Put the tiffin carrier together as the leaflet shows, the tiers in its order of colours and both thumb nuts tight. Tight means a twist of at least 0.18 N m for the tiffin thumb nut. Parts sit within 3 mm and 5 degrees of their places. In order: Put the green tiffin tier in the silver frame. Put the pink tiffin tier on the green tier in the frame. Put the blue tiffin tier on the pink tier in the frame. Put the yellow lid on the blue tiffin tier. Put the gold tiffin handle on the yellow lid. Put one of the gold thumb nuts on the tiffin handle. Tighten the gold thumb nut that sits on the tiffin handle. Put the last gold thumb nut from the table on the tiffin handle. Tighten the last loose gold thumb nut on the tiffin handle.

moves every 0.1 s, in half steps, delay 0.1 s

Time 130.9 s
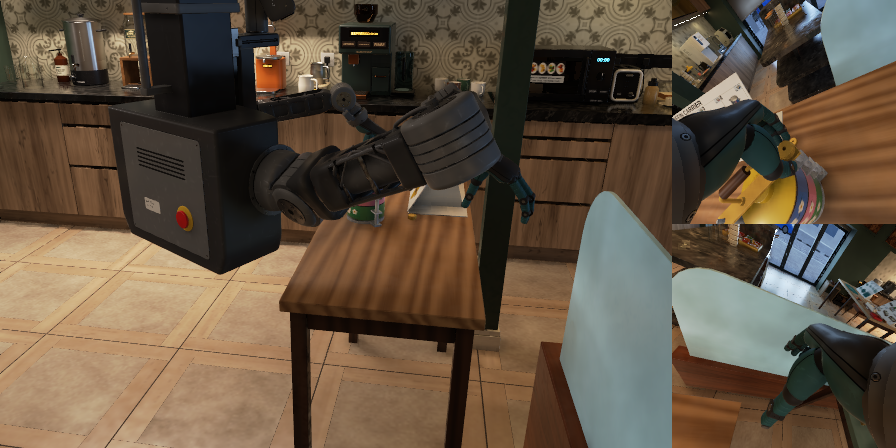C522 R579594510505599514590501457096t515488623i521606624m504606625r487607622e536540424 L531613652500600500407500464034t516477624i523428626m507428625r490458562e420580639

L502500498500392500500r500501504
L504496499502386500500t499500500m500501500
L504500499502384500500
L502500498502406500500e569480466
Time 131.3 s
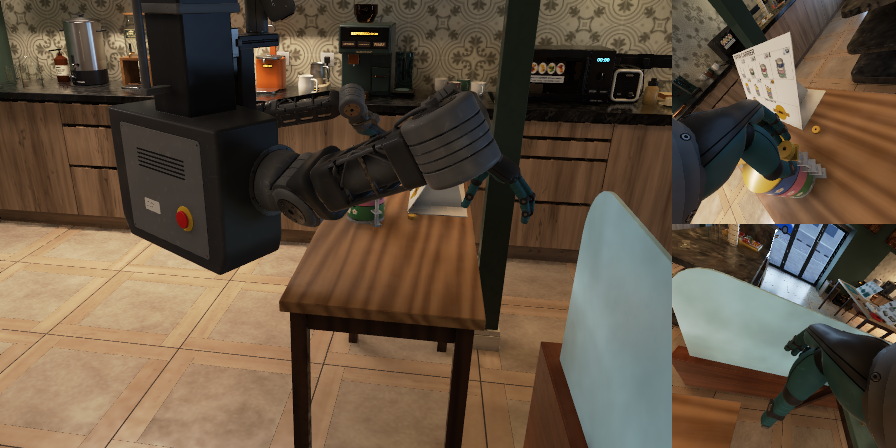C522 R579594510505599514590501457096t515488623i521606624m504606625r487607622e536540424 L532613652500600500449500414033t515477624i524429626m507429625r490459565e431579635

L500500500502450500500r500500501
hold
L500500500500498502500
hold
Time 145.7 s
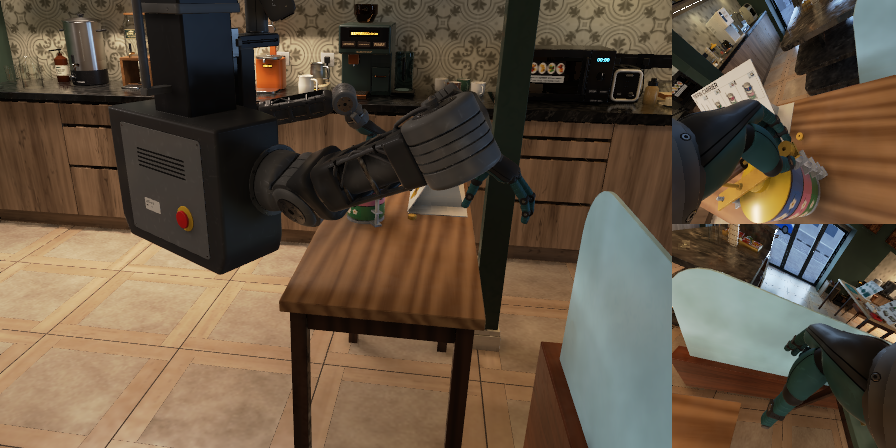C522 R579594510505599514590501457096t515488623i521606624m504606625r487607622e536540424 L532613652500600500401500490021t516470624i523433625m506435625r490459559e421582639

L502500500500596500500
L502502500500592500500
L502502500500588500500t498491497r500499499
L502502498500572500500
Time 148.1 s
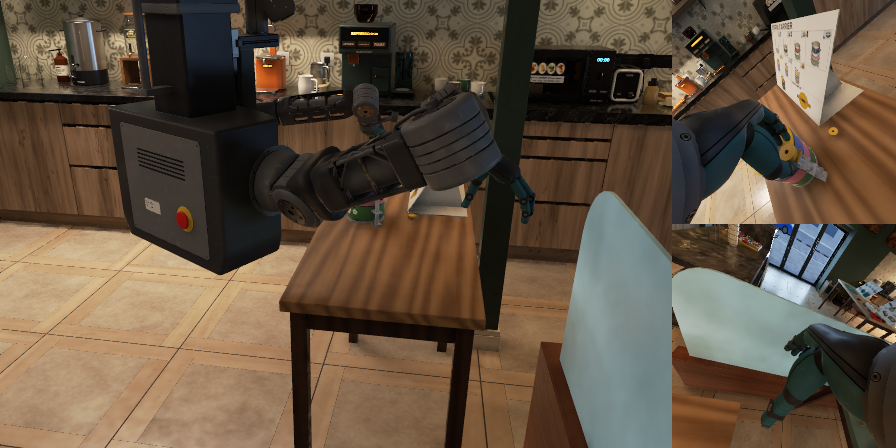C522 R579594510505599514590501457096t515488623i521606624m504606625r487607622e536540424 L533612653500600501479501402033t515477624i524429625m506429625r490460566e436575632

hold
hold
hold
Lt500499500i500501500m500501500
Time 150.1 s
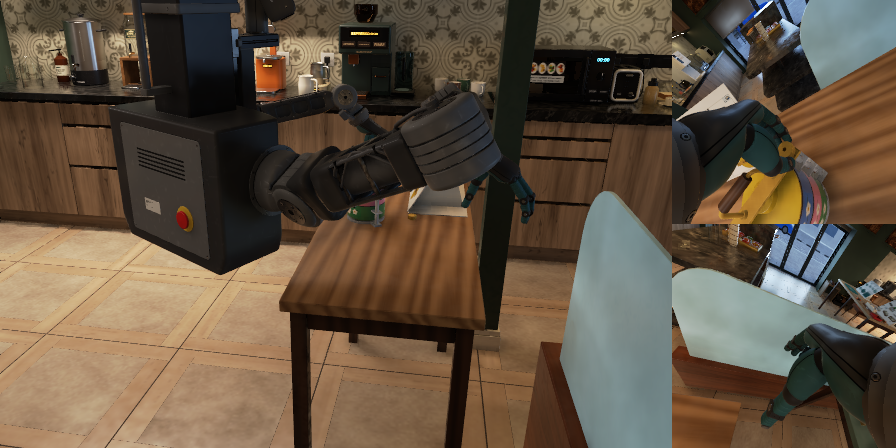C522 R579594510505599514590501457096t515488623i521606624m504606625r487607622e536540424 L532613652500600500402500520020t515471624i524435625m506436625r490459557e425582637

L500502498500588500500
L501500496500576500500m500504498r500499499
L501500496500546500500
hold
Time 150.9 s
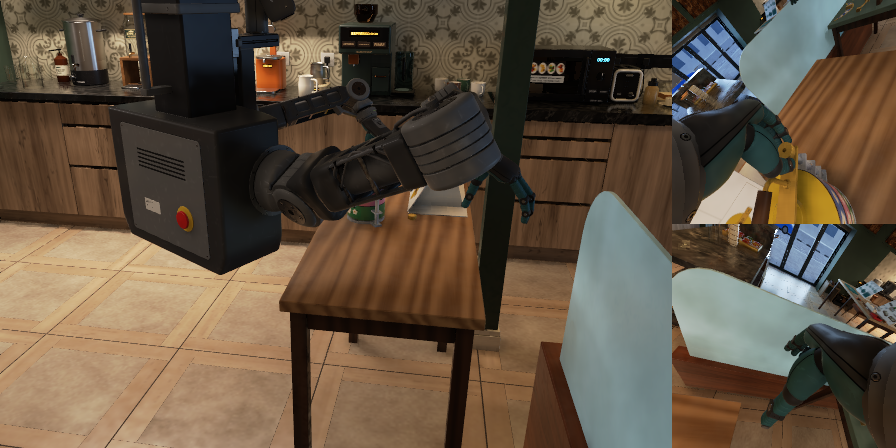C522 R579594510505599514590501457096t515488623i521606624m504606625r487607622e536540424 L532613652500600499423501564021t514472624i523436625m506436625r490457556e439580630

L496490499502452500500t500501500i500499500m500499500r500501500e437506535
L498492502502420500500t501503500i500497500m500498500r500501500e411508544
L496496501502404500500t501504500i500495500m500496500e409500540
L498500500500402498500m500498499
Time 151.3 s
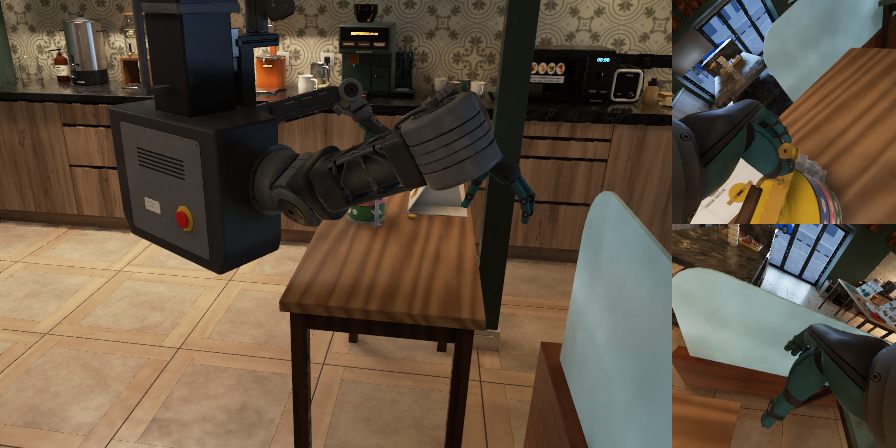C522 R579594510505599514590501457096t515488623i521606624m504606625r487607622e536540424 L532612652499600500403499525027t514475624i524433625m506433625r490458556e425580637

L498500498500404498500m500498499
L498500498500404498500i500498500m500498500r500501503e480508506
L500500498500400500500m500498500r500501505
L502500498500392500500
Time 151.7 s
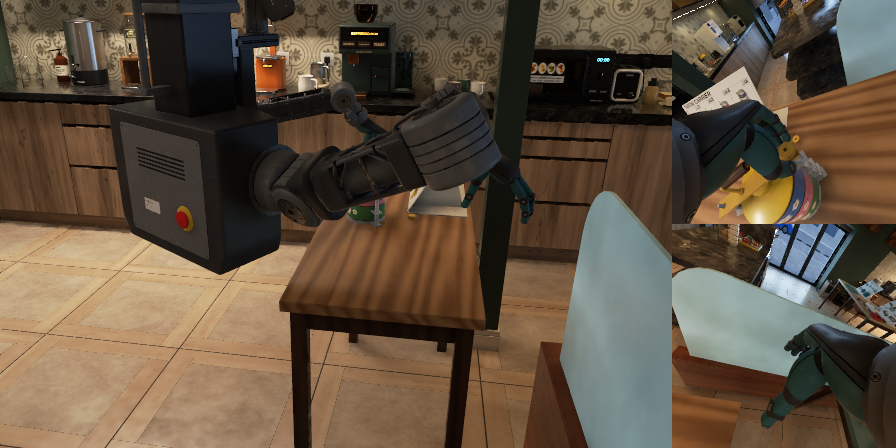C522 R579594510505599514590501457096t515488623i521606624m504606625r487607622e536540424 L532613651499600499409499458032t514477624i524430625m506430625r490459558e420581639

L502496500502388500500m500499500r500500504
L504500501502384500500r500500504
L504500501502388500500r500501504
L502500500502424500500r500500503
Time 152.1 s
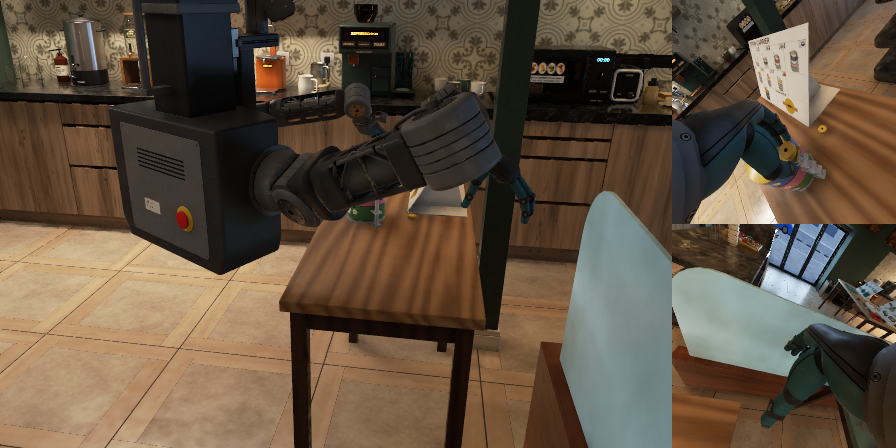C522 R579594510505599514590501457096t515488623i521606624m504606625r487607622e536540424 L532612651500600500465500406033t514477624i524430625m506430625r490460564e433578634

L500498500502466500500r500500502
L497500503502492502500
hold
hold
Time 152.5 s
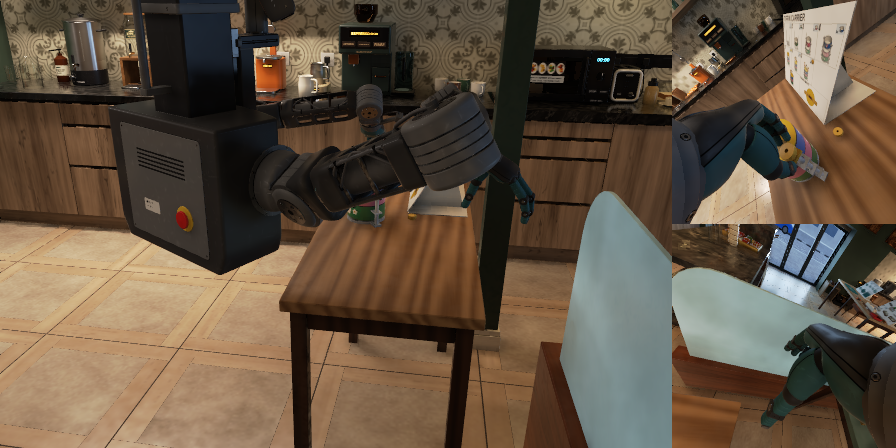C522 R579594510505599514590501457096t515488623i521606624m504606625r487607622e536540424 L532612652500600501480501402033t514477624i524430625m506430625r490460566e436577632

L500506498500502500500t501490500i500511500m500510500
L500510498500504500500t501497500i500502500m500501500
L500508498500506500500t501492499i500504499m500503499r500500498
L500504498500506500500t500499500i500502500m500501500r500500501
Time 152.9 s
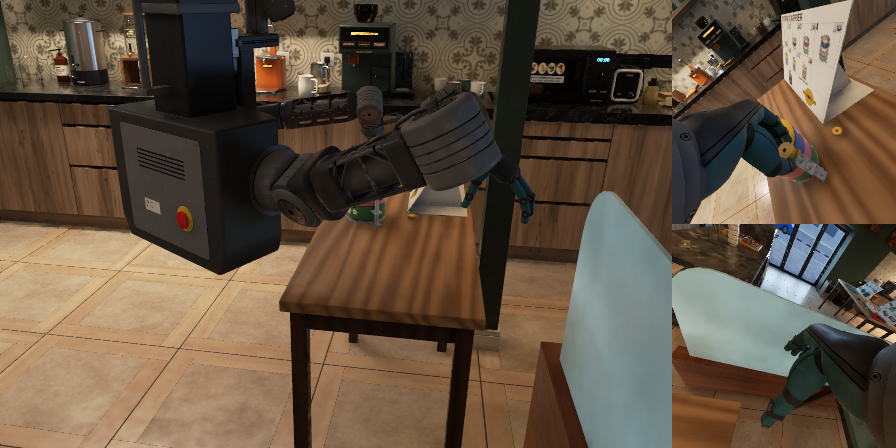C522 R579594510505599514590501457096t515488623i521606624m504606625r487607622e536540424 L533613651500600501477501403024t515473624i524434625m506433625r490460565e436578632

L500502500500506500500t500495499i500505499m500504500r500500499
L502502502500516500500t500492498i499507499m500506499r500500497
L500502500498552500500t501489497i499507498r500500497e460498522
L498502498498588500500m500505498r500500497
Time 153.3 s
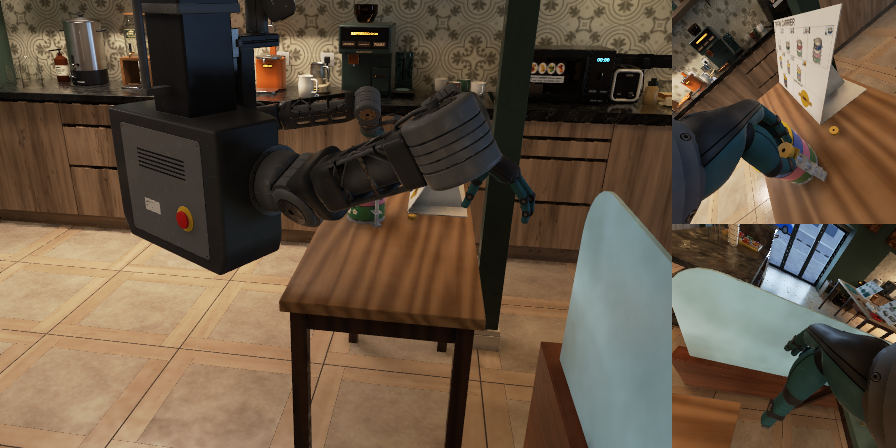C522 R579594510505599514590501457096t515488623i521606624m504606625r487607622e536540424 L533613652500600501462500408021t515472624i524437625m507435625r490460563e432578634

L497502497500608500500t501489497r500500497
L498502498500610500500e440514522
L498502498498606500500r500500497
L498500500498600500500e480506506
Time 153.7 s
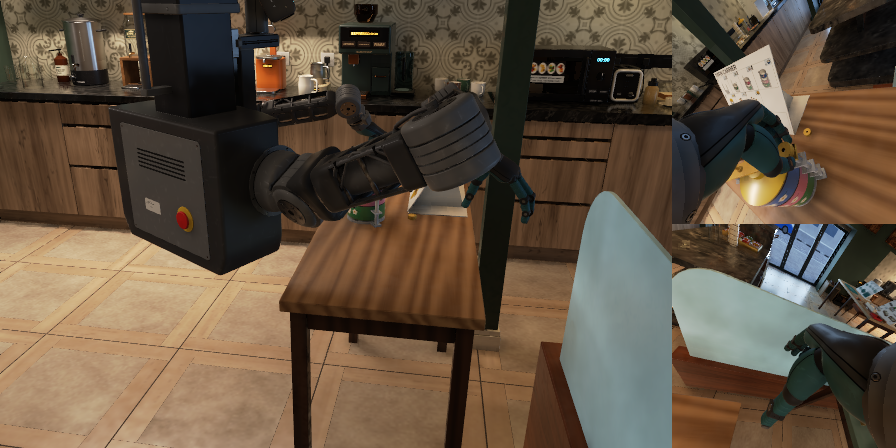C522 R579594510505599514590501457096t515488623i521606624m504606625r487607622e536540424 L532613651499600501409500458020t516471624i524436625m507435625r490459560e421580639

L498502500498598500500r500499497
L500500500498596500500
L500502500498596500500
L502502500500592500500r500499499
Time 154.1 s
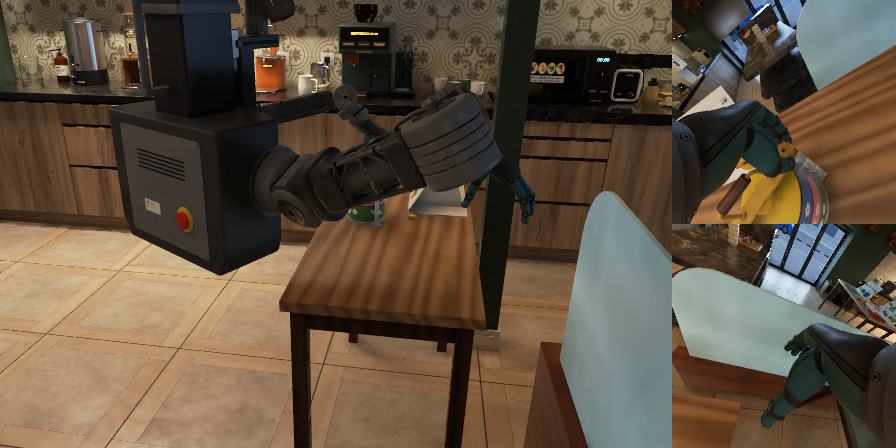C522 R579594510505599514590501457096t515488623i521606624m504606625r487607622e536541424 L532613652500600500403500524020t515471624i524436625m507435625r490459557e425583637

L502500500500588500500
L502500498500572500500
L502500498500540500500
L502500498
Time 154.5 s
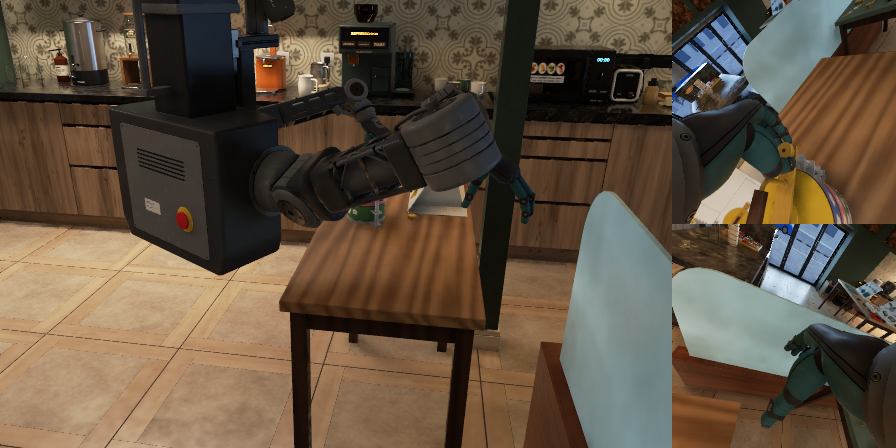C522 R579594510505599514590501457096t515488623i521606624m504606625r487607622e536540424 L532613652500600499425501566020t516472624i524437625m507436624r490458556e439580630

hold
L502500498502500500500
Lt499491498i499504499m500503499r500499500
L502494500502494500500t500497500i500501500m500501500
L502490502500484500500t500501500i500499500m500499500r500501500
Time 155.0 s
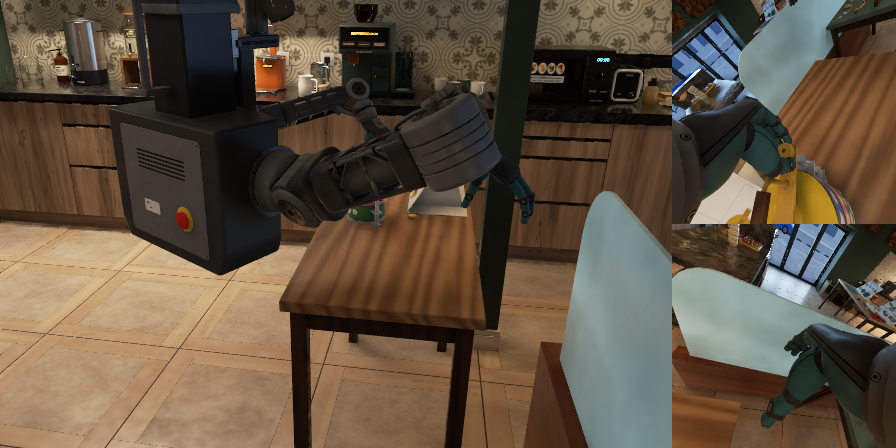C522 R579594510505599514590501457096t515488623i521606624m504606625r487607622e536541424 L532613652500600499425501566021t516473624i524437625m507436625r490457556e439580630

L501490504502458500500t500502500i500497500m500497500r500501500
L499494504502428500500t500504500i500495500m500495500e424510541
L496498501502412500500
L496502499500408498500t500501500
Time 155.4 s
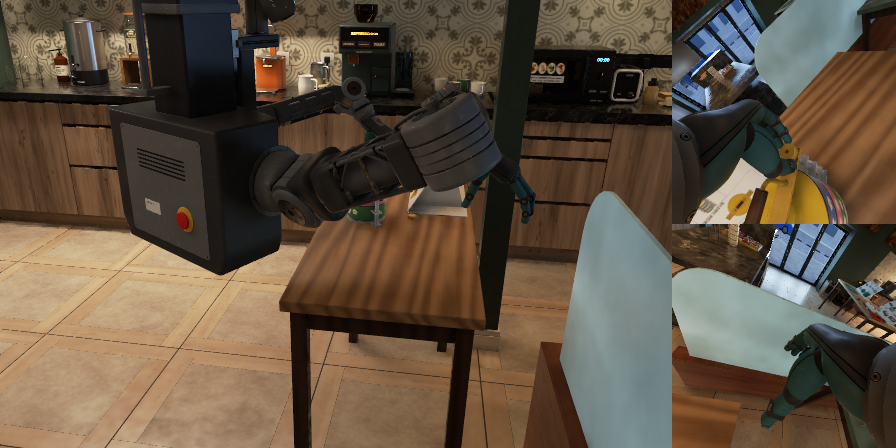C522 R579594510505599514590501457096t515488623i521606624m504606625r487607622e536540424 L532612652499600500407499536028t516476624i524433625m507432625r490458556e427581637

L498502498498406498500i500497500r500500502
L500500498498404498500t499500500m500499500r500501505
L500498500500404500500r500502506
L502500500500400500500i500499500m500499500r500502506
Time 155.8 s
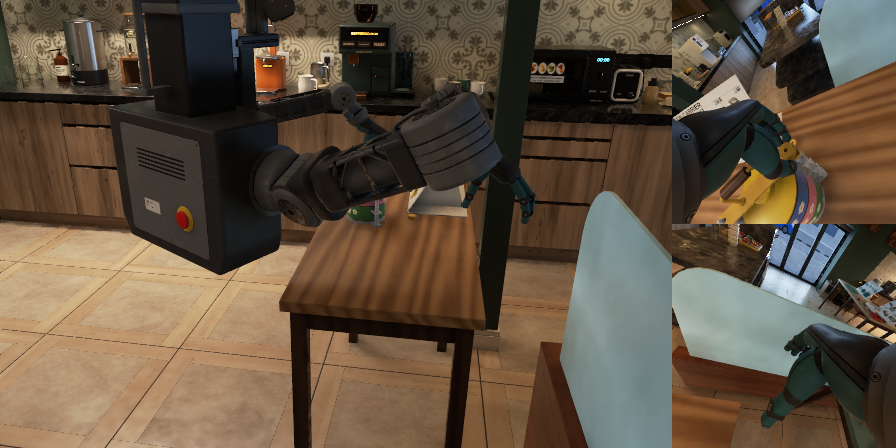C522 R579594510505599514590501457096t515488623i521606624m504606625r487607622e536540424 L532612652500600500404500472031t516477624i524430625m507430625r490459559e420579639

L502500500500392500500r500501505
L502500500500386500500
L504498501502382500500
L502498498502406500500
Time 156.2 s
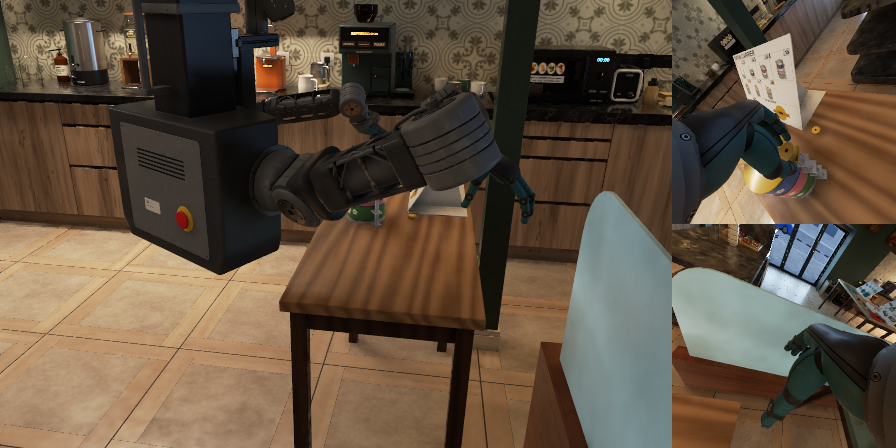C522 R579594510505599514590501457096t515488623i521606624m504606625r487607622e536540424 L532612652500600500458500409032t515477625i524429625m507430625r490460565e431576635

L500500498502450500500r500500501
L498502502
L500502500500498502500
L500500498
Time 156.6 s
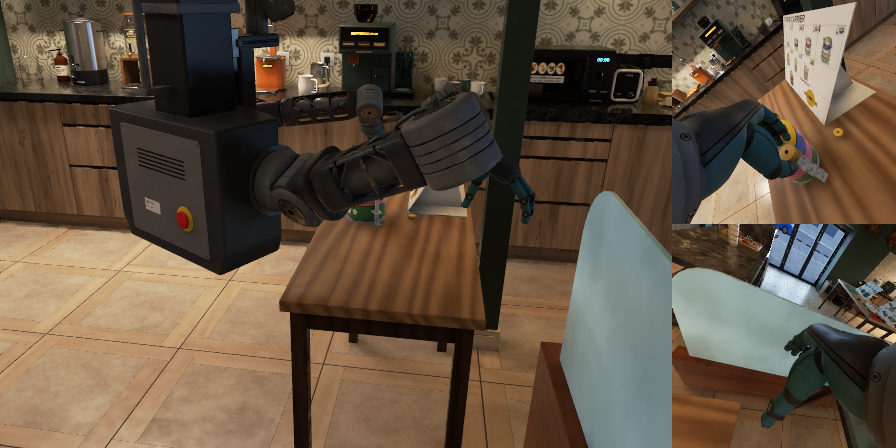C522 R579594510505599514590501457096t515488623i521606624m504606625r487607622e536540424 L532612652500600501479501402032t515477625i524429625m507430625r490460566e436576632

hold
Lt500493500i500506500m500505500
L498506500500502500500t500497499i500502500m499500500
L498510498500504500500t500493499i499503500m499502500r500499499
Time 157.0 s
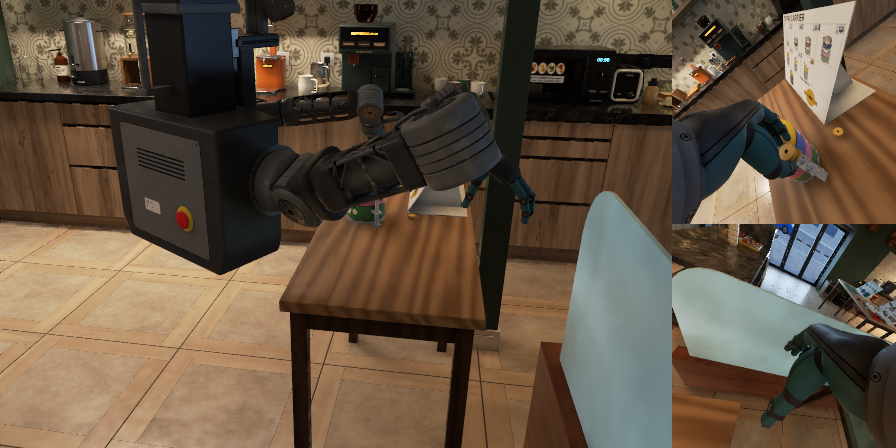C522 R579594510505599514590501457096t515488623i521606624m504606625r487607622e536540424 L532612652500600501479501402027t515474625i524432625m507432625r490460566e436576632

L497510497500506500500t500499500i500505500m500504500r500499500
L498504500500506500500t500502500i500505500m500507500
L500502500500506500500i500501500m500504500
L500500498500514500500i500499499
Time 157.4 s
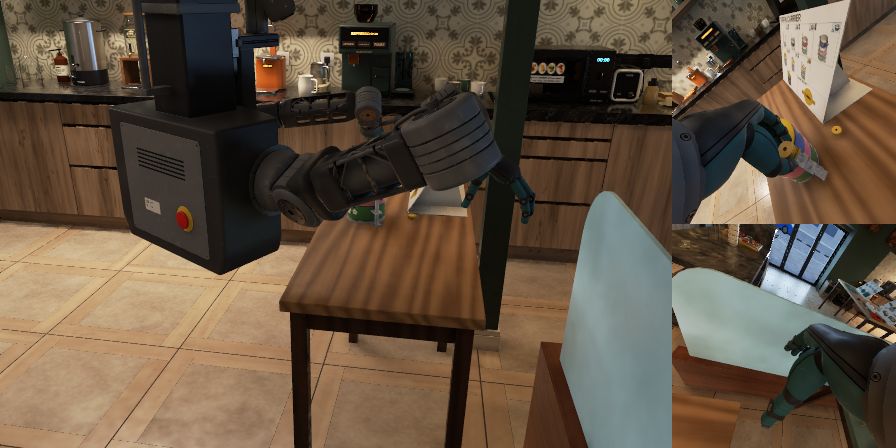C522 R579594510505599514590501457096t515488623i521606624m504606625r487607622e536540424 L532613652500600501475501403024t515474624i524435626m506436625r490459566e435577633

L498500498498550500500t500495499i499503499e458498522
L498500498498590500500t501490499i499507499m500503499r500500497
L498500498500610500500t501487498i499508499m500505498
L499502496500610500500i499508498r500500497e440514522
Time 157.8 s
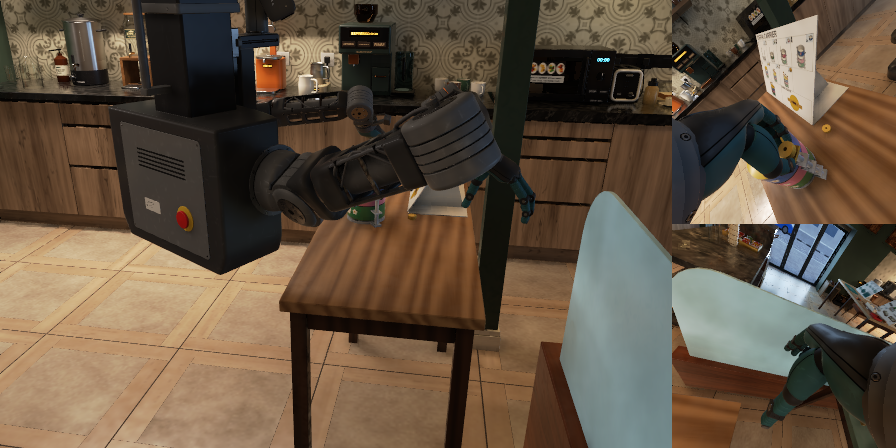C522 R579594510505599514590501457096t515488623i521606624m504606625r487607622e536540424 L532613652500600501438500421021t516471624i524434626m506435625r490459564e424578638

L499502496498606500500t500492498i499509498m500505498r500500497
L499502496498600500500e480510506
L499502496498598500500r500500497
L500500498498596500500t501492498r500500497
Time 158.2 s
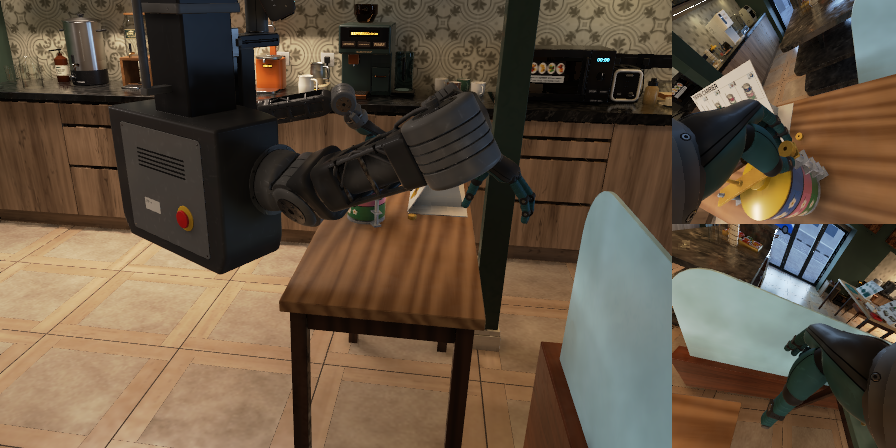C522 R579594510505599514590501457096t515488623i521606624m504606625r487607622e536541424 L532613652500600501402500482020t515470624i524434626m506436625r490459561e420580639

L500502498498596502500
L500502500498594502500r500499497
L502502500500592500500
L500502500500570500500
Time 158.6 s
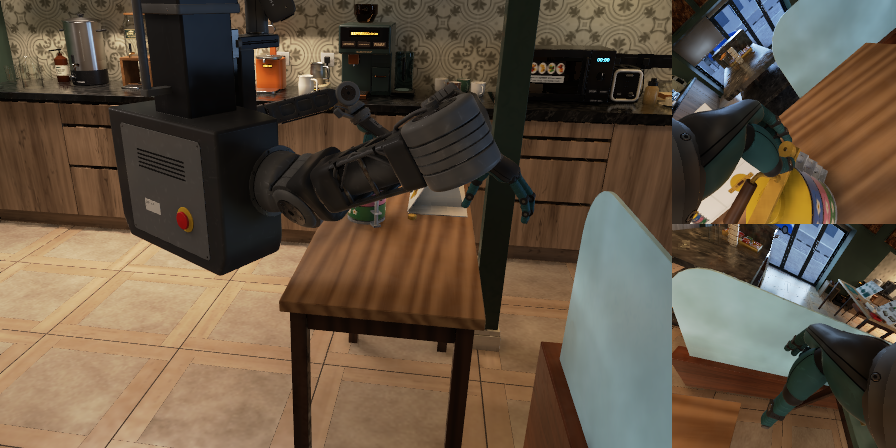C522 R579594510505599514590501457096t515488623i521606624m504606625r487607622e536541424 L532613652500600500411500546020t515471624i524435626m506436625r490459557e433581634

L498502500500538500500t502491497r499499499
L498500500t502492498i499507498m500503499
Lt502491498r500499499
Lt502490498
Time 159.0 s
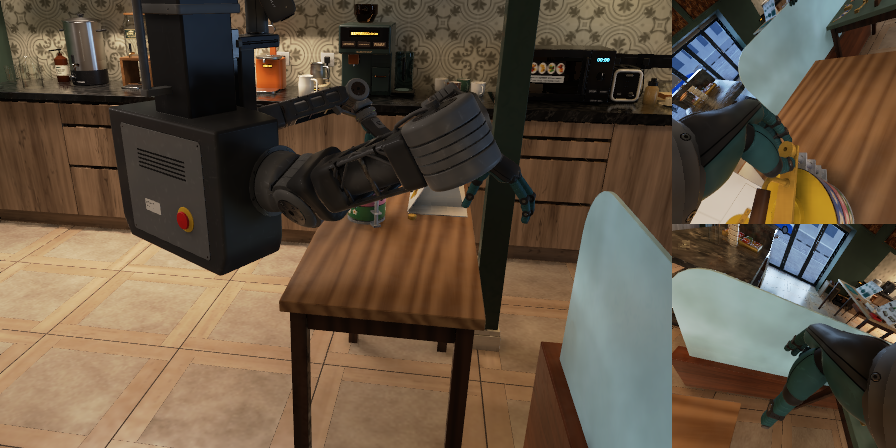C522 R579594510505599514590501457096t515488623i521606624m504606625r487607622e536541424 L532613652500600499425501566020t515471624i524435626m506436625r490457556e439580630

Lt501492498i499506498m500503499
L498496500500492500500t500497500i500502500m500501500
L500492500500482500500t500501500i500499500m500499500r499500500
L500492502502452500500t500503500i500497500m500497500e444506531
L500494502502420500500t501505500i500495500m500495500e417508541
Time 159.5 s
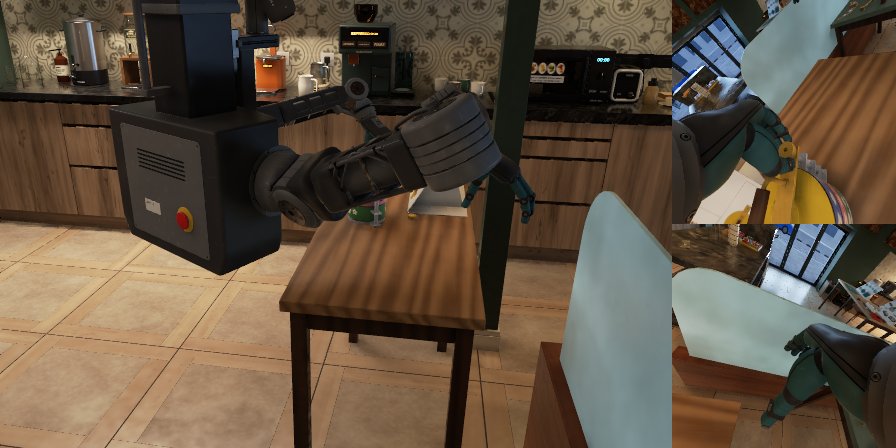C522 R579594510505599514590501457096t515488623i521606624m504606625r487607622e536540424 L532613652500600499420500560023t514473624i524434626m506435625r490457556e434580633

L496498501500404500500t501505500i500494500m500494500r500502505
L498500498500402498500t500503500i500496499r501503506
L501498496500404498500t500501500i500499499r501502508
L501498496500402498500r501501506e480500506
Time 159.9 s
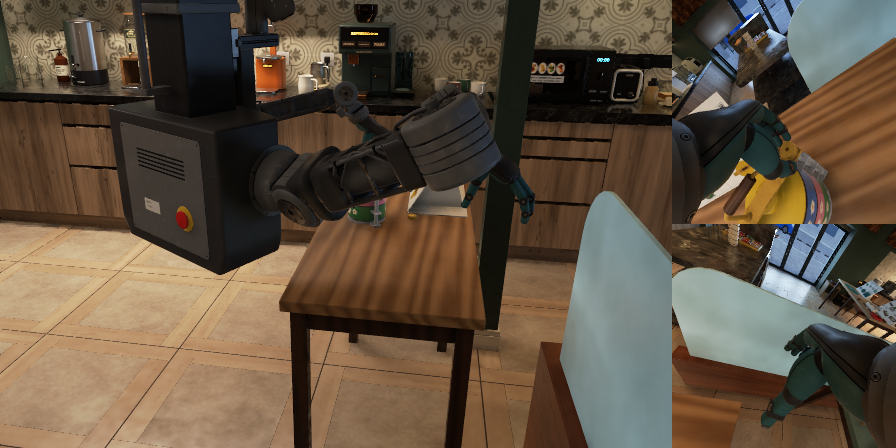C522 R579594510505599514590501457096t515488623i521606624m504606625r487607622e536540424 L532612652500600501400500499033t515477624i524428626m506429625r490460561e420580639

L498500498500400498500r500500504
L500500498500394500500m501500500
L502498498500388500500
L504500501500384500500
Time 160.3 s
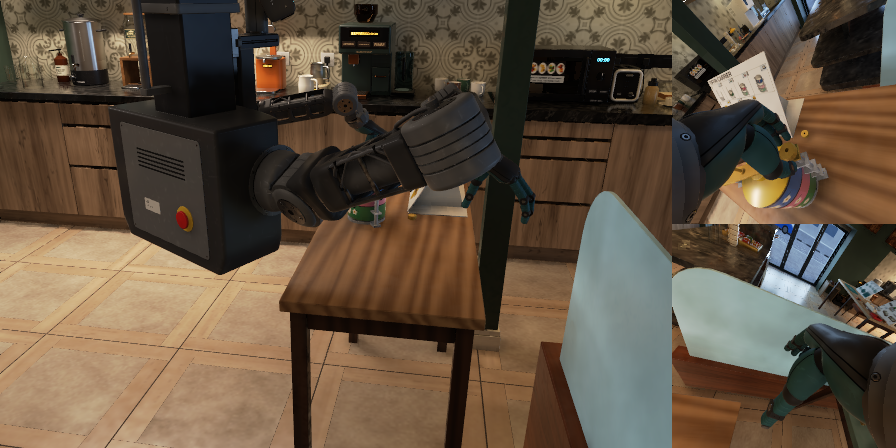C522 R579594510505599514590501457096t515488623i521606624m504606625r487607622e536540424 L532612651500600500432500427033t515477624i524429625m506429625r490460565e424579638

L502500502502390500500
L500500502502428500500
L500500500
L498502502500494502500
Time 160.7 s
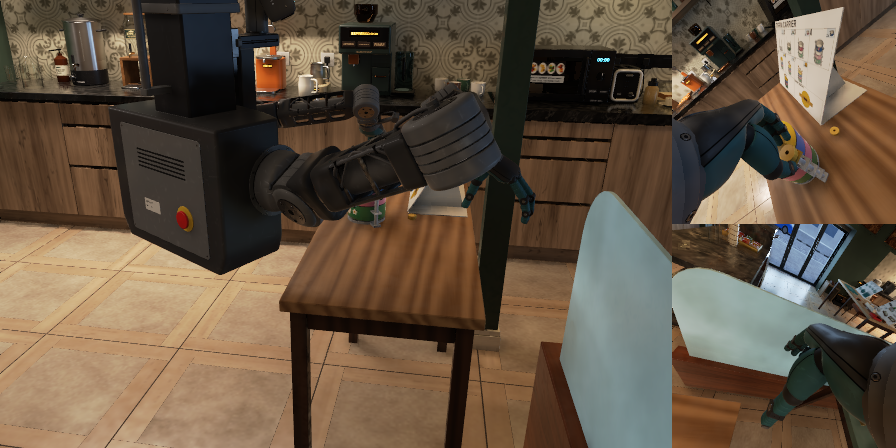C522 R579594510505599514590501457096t515488623i521606624m504606625r487607622e536540424 L532612652501600501477501403033t515477624i524429625m507429625r490460565e435577633

hold
hold
hold
L501504496500502500500t500494500i500505500m500506500
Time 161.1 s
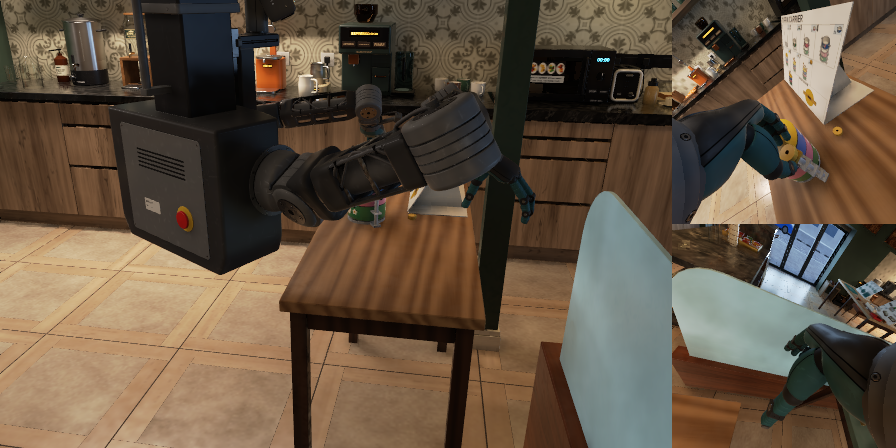C522 R579594510505599514590501457096t515488623i521606624m504606625r487607622e536540424 L532612652500600501478501403033t515477624i524429625m507429625r490460565e435577633

L503508495500504500500t500489500i500512500m500511500
L503508495500506500500t500497500i500504500m500503500
L502504498500506500500t500496499i499501500m499501499r500500499
L502502498500506500500t501492497i499499499m499502498r500500497
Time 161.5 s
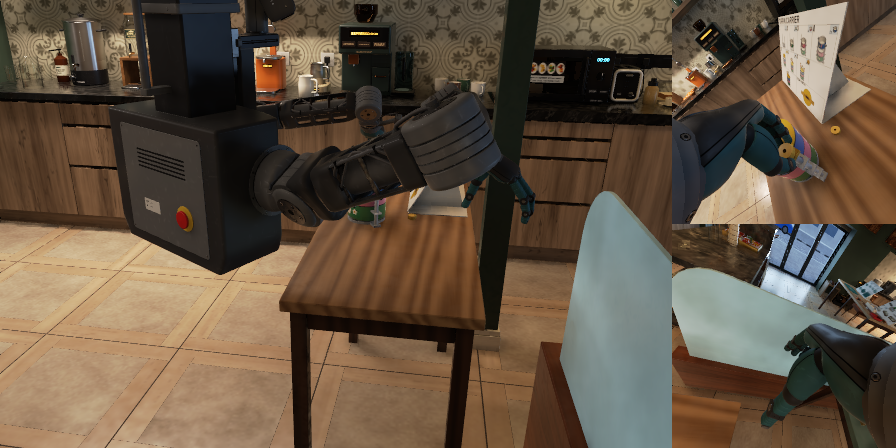C522 R579594510505599514590501457096t515488623i521606624m504606625r487607622e536540424 L532613651500600501475501403023t515473625i524436625m507434626r490460565e435578633

L502502498500516500500t501489497i499502499m500504498
L500502500498550500500t501491498r500500497
L500502502498588500500t501490498i500504499m500506498r500500497e436508531
L498500502500608500500
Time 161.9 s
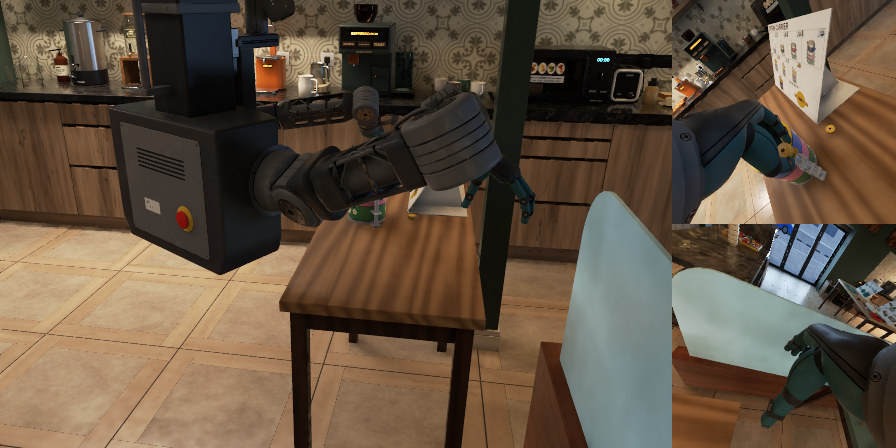C522 R579594510505599514590501457096t515488623i521606624m504606625r487607622e536540424 L533613651500600500453500412021t516471624i523435625m506434625r490460562e428579636

L498500502500612500500m500505499r500500497
L498500502498606500500t499490497r500499497e460506514
L500500502498600498500
L500500502498598498500
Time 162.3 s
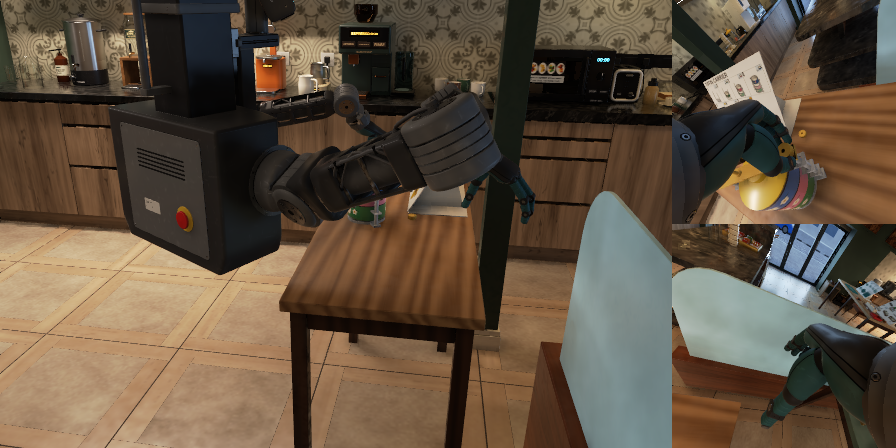C522 R579594510505599514590501457096t515488623i521606624m504606625r487607622e536540424 L532613651499600501403499476020t516471624i524436625m506435625r490459558e420581639

L502500502498596500500r500499498
L503500503498596500500
L503500503498592500500
L503500503500590500500t497490498r500499499
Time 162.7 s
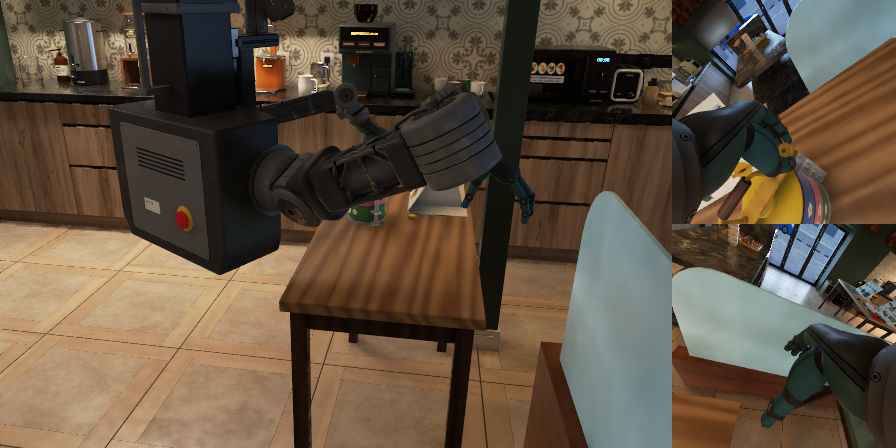C522 R579594510505599514590501457096t515488623i521606624m504606625r487607622e536540424 L532613651500600500406500533020t517471624i524436625m506435625r490458556e429583636

L504500501500572500500
L502500500500540500500
L500500500
L500500500500502500500
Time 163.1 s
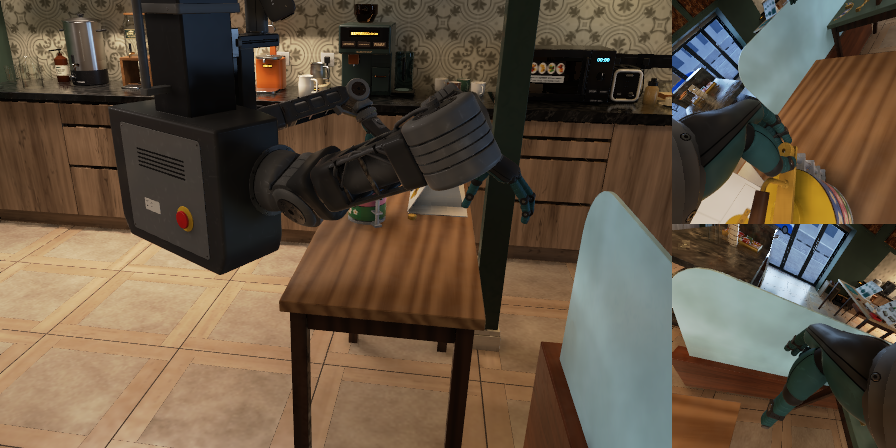C522 R579594510505599514590501457096t515488623i521606624m504606625r487607622e536540424 L532613651500600500426500567020t516470624i524436625m506435625r490457556e439580630

hold
Lt498492498i499502500m500504499
L504494501500494500500t499497500i500501500m500502500
L505490503500486500500t500501500i500499500m500499500
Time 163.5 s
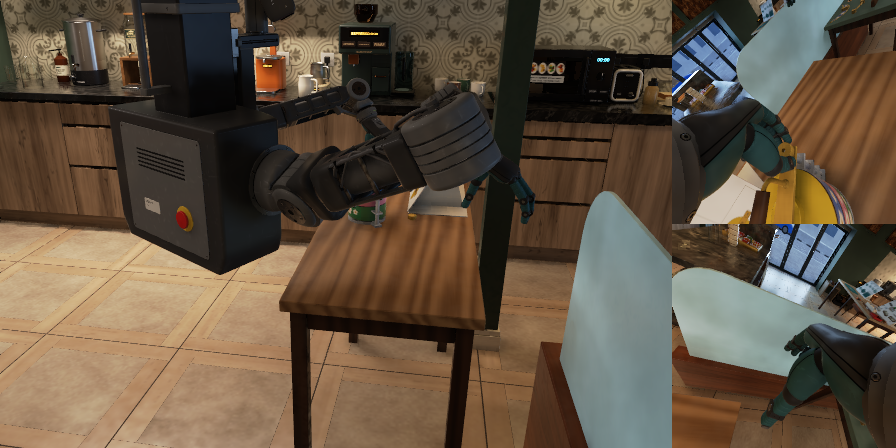C522 R579594510505599514590501457096t515488623i521606624m504606625r487607622e536540424 L532613651500600500425500567021t516471624i524435625m507434625r490457556e439580630

L505490503500458500500t500503500i500497500m500497500e458504526
L503492505500430500500t500504500i500495500m500495500e424508539
L498498502500412500500m500496500
L497502497500406500500t500502500i500499500
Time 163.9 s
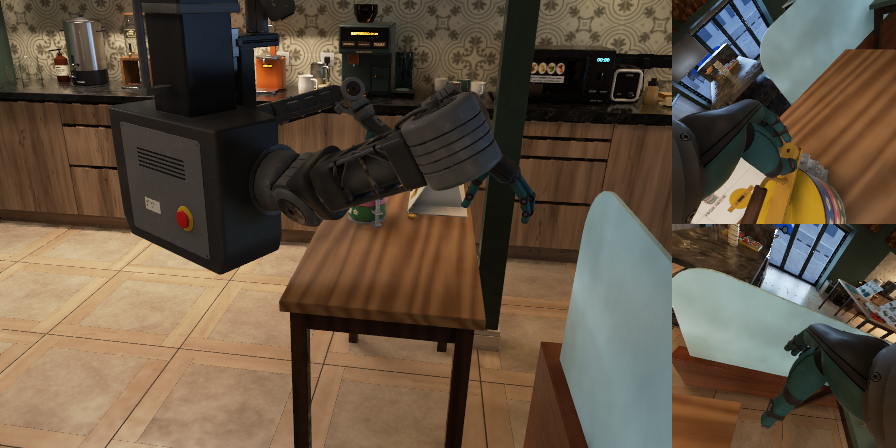C522 R579594510505599514590501457096t515488623i521606624m504606625r487607622e536540424 L533612652500600501403499523030t516475625i524431625m507430625r490457556e428581636

L499500496500404498500t499502500i500499500r500502505
L500500498500402498500r500503506e474508509
L502500498498400498500r500503507
L505502497498394500500i500499500r500500506
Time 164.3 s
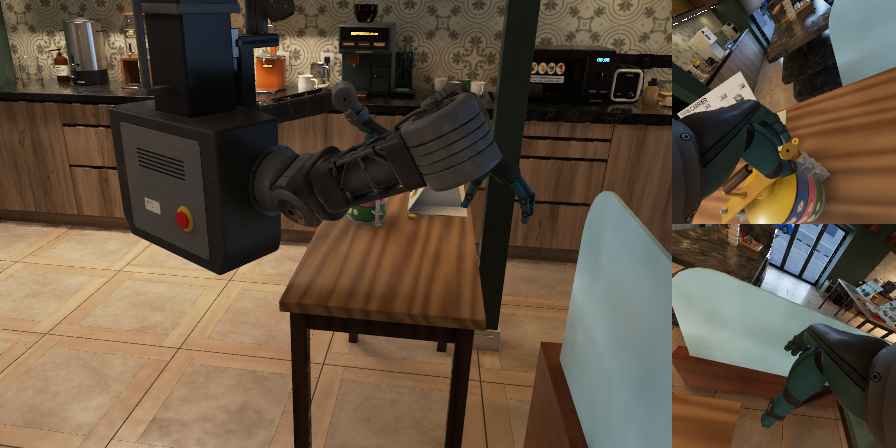C522 R579594510505599514590501457096t515488623i521606624m504606625r487607622e536540424 L533612651500600500407500464032t516477625i524430625m507430625r490460561e421582639

L504498499500388500500
L502500500500384500500r500499503
L502502502502384500500
L500500500502416500500
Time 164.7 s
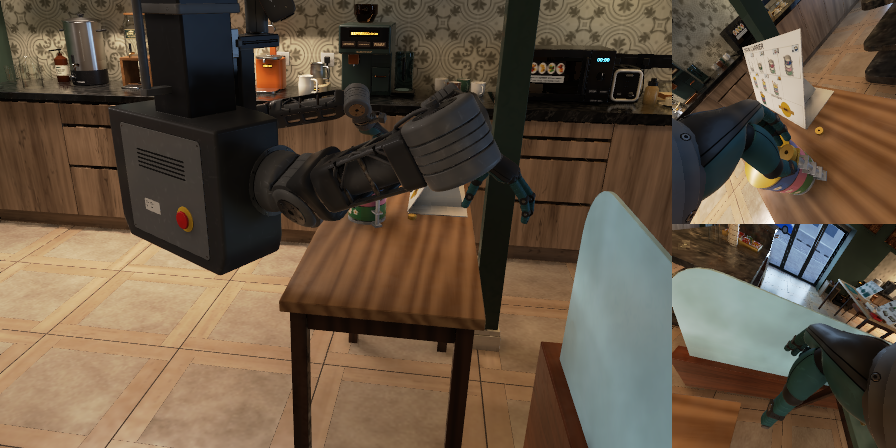C522 R579594510505599514590501457096t515488623i521606624m504606625r487607622e536540424 L533612651500600500460500409032t516477625i524429625m507430625r490459566e432579634

L500498500502460502500
L498500502500488502500
hold
hold
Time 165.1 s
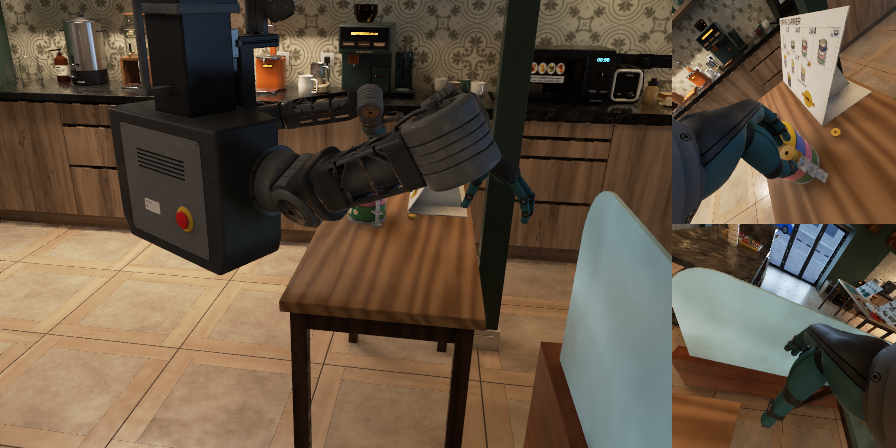C522 R579594510505599514590501457096t515488623i521606624m504606625r487607622e536540424 L533612651500600501477501403032t516477625i524429625m507430625r490459566e437578632

hold
L496508499500502502500t499496499i500502500m500502500
L497514497500504500500t499494499i500511500m500511500
L497512497500506500500
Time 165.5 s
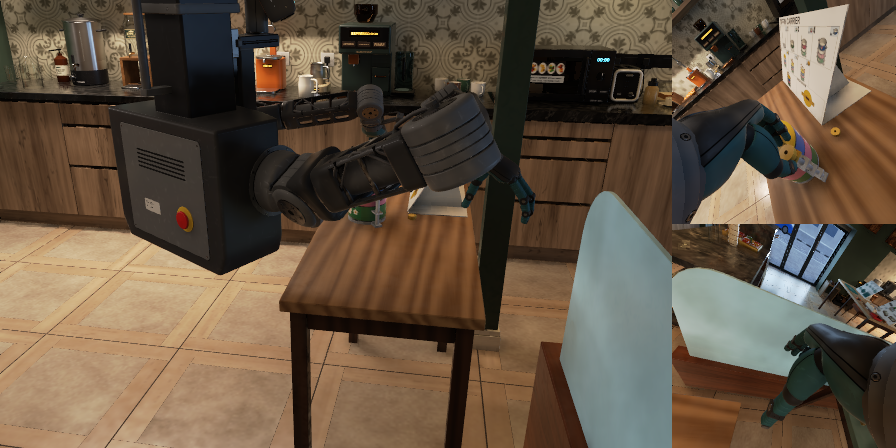C522 R579594510505599514590501457096t515488623i521606624m504606625r487607622e536540424 L533613651500600501476501403027t515474624i524432625m507432625r490459566e436579632

L498504500500506500500t500496500i499505500m500505500
L498500500500508500500t500499500
L498502498500516500500t500494499i499502499m499503498r500500499
L498502500498550500500t500490497i499505498m499505497r500500497
